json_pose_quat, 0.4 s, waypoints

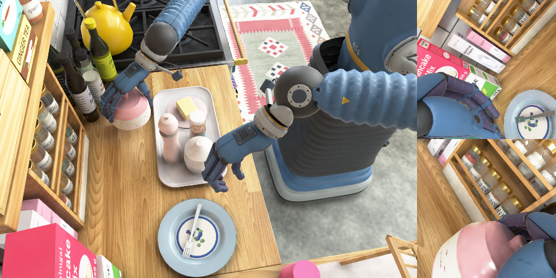R 929 179 982, 18 9 -98, 87 44 20, 116, tips 15 -20 141, 24 111 142, 6 113 142, -11 110 139. L 700 520 1134, 6 18 -98, -98 -16 -9, 29, tips 15 -19 144, 23 -63 142, 6 -64 142, -10 -65 137. Camera 800 808 1730, -9 -54 -83, -99 16 1
{"right": {"position": [0.929, 0.179, 0.982], "rotation": [0.052, 0.521, 0.848, 0.085], "gripper": 0.116, "thumb": [0.015, -0.020, 0.141], "index": [0.024, 0.111, 0.142], "middle": [0.006, 0.113, 0.142], "ring": [-0.011, 0.110, 0.139]}, "left": {"position": [0.700, 0.520, 1.134], "rotation": [0.090, -0.760, 0.643, 0.037], "gripper": 0.029, "thumb": [0.015, -0.019, 0.144], "index": [0.023, -0.063, 0.142], "middle": [0.006, -0.064, 0.142], "ring": [-0.010, -0.065, 0.137]}}

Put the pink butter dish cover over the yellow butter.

{"right": {"position": [0.772, 0.166, 1.003], "rotation": [0.051, 0.521, 0.848, 0.084], "gripper": 0.102, "thumb": [0.013, -0.010, 0.143], "index": [0.021, 0.085, 0.145], "middle": [0.006, 0.097, 0.143], "ring": [-0.010, 0.103, 0.140]}, "left": {"index": [0.023, -0.064, 0.142], "middle": [0.006, -0.065, 0.142]}}
